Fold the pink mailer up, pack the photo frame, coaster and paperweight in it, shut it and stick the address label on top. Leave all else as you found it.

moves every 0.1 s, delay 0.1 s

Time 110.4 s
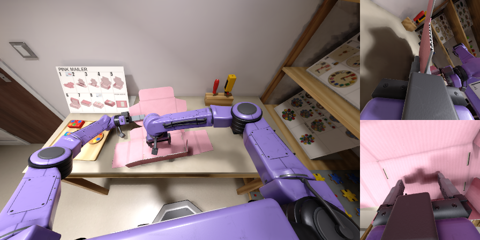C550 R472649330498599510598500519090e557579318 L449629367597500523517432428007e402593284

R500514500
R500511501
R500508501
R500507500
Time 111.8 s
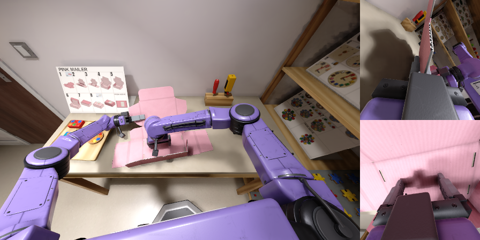C550 R472653330498599510598500519090e556579318 L449628366597500523518436425007e399591283

L502493493508500501500
L502493492509500502500
L502492492510500502500
L502492491510500502500
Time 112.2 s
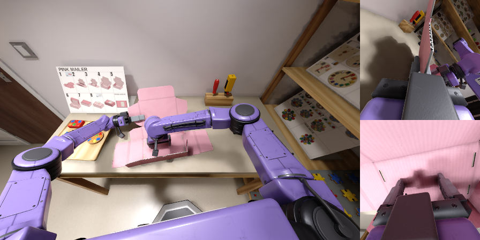C550 R472653331498599510598500519090e557579318 L450626363597500523519446418007e394588280

L502493491510501502500
L502493490510501502500
R500504500 L502493489511501502500
L502493488511500502500
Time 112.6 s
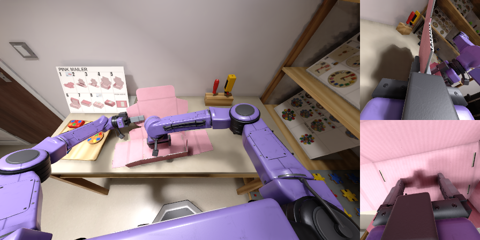C550 R472653330498599510598500519090e556579318 L451623359597499523520458412007e390586277

L502494488511500502500
L503495488511500502500
R500503500 L503495487511501502500
L503495486511501502500
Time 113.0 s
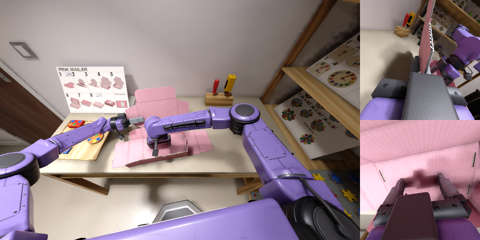C550 R472653331498599510598500519090e556579318 L452621354597498523521472406007e386583273

R500504500 L503495486510500502500
L503496487510500502500
L503497487510500502500
R500503500 L503498487510501502500
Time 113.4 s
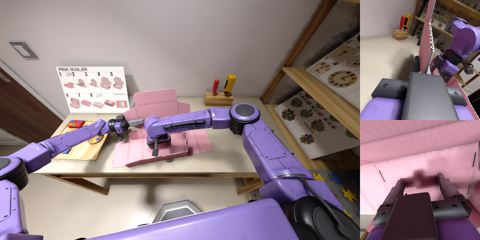C550 R472653331498599510598500519090e556579318 L453620349597497522522486403007e382582269

L503498486510501502500
L503498487509500502500
R500504500 L503498487508500502500
L503498489507500501500
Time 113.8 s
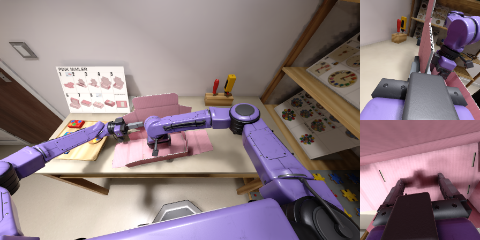C550 R472653330498599510598500519090e556579318 L454620343598497522522500402007e379582265

R500503500 L502498490506501501500
L502498492506500501500
L502499493505500501500
L502499496
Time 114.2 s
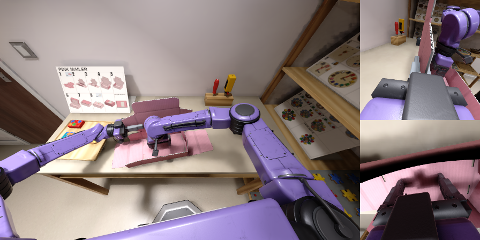C550 R472653330498599510598500520090e557579318 L454620339598497522522509403007e378581263

hold
hold
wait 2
L501499502
L500500505497501500500
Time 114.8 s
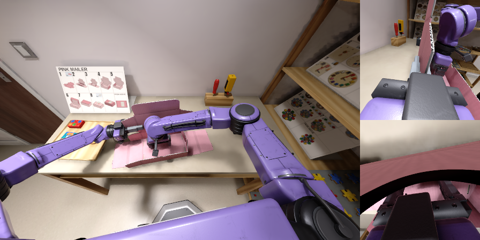C550 R472653330498599510598500520090e557579318 L454620339598497522522511403007e378581262

L500500507
L500500507497500499500
hold
L501500502498500500500
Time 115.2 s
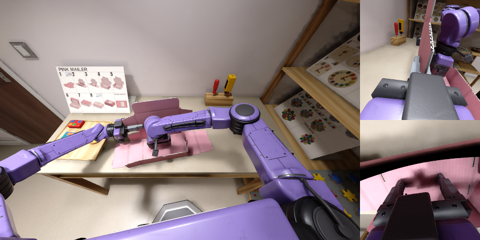C550 R472653330498599510598500519090e556579318 L454620341598497521521509403007e379582264

hold
L501500501499500500500
R500504501
hold
R500502501500500500494
R501493500
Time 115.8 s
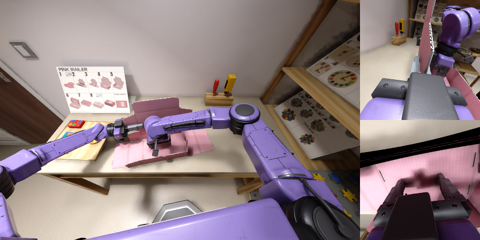C550 R472653330498599510598500519090e556579318 L454620341598497521521508403007e379582264

R502483500500500500493e504492501
R503473500
R504469499500501500490
R506469499500501501500
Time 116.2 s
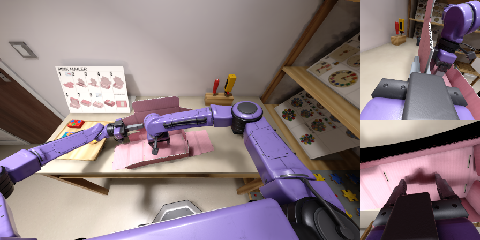C550 R472646330498599510598500520067e558574318 L454619341598497521521507403007e379581264

R509471500500500501488e515486500
R515472502499500503500
R522473503499500505485
R532473506499500507500e545492495
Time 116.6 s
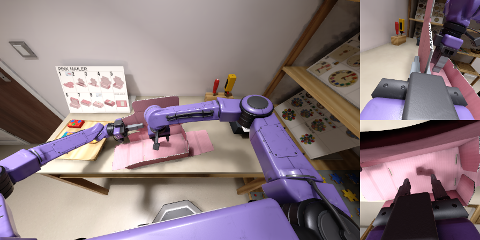C550 R477635330495599510598503519042e566569317 L454619341598497521521507403007e379581264

R539476506498500507488
R543481507498500508500e556502487
R543487508498500509493
R545493509498500510500
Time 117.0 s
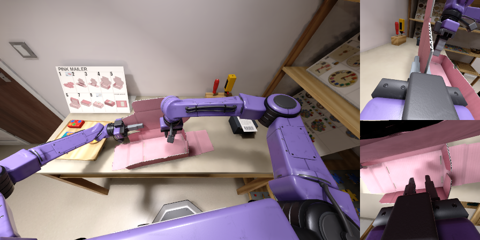C550 R490626332485599508597513519021e586569313 L454619341598497521521507403007e379581264

R547497510497500512493e558514472 L500498499
R548499510497500513500 L500496499
R547500511497500514494 L500494499500500499500
R546499511497500514500 L500492499
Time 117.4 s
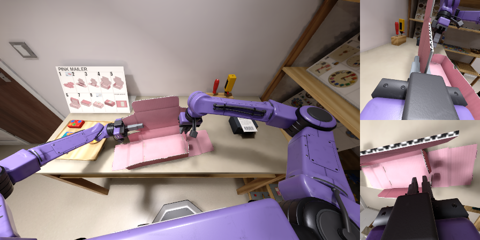C550 R508625336470595505594529518006e607574301 L454619341598497521521507403007e378581264

R545498512497500514500 L499491499
R544498512497500513500 L498490499500500499500
R543501512497500513500e527505465 L498490498501500498500
R543507513498500512500 L499490498
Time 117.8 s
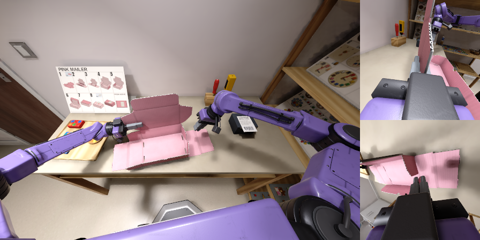C550 R525624340453588502587546517006e620576287 L454616341598496521522507403007e377580263

R543515513498500511503 L499491499
R541521512498500510503 L499492500500500499500
R537525511498500510503 L499493499
R530525509498500510500 L499494499500501498500
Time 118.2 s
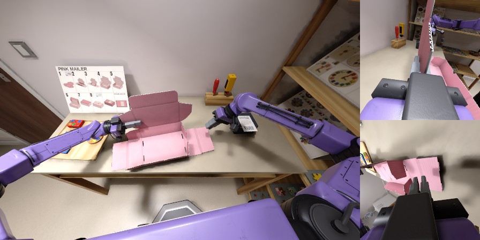C550 R540629345441581500580558516008e625577278 L453612340598495521522507403007e377578261

R522524507498500509500 L500495499
R514524504498500508500 L500495500
R508525503499500506500 L500495499
R504526502499501505503 L500496499500500499500
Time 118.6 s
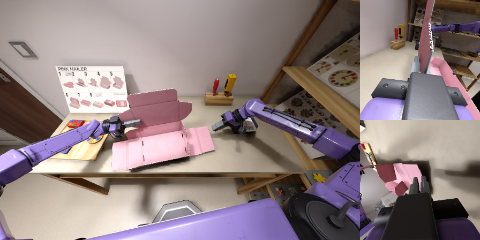C550 R548638347432573497572568514008e626579277 L453610340598494520521506402007e377578261

R502525502499500504503 L500497499
R501517501500500502496
R500508501500500501500 L500498500
hold
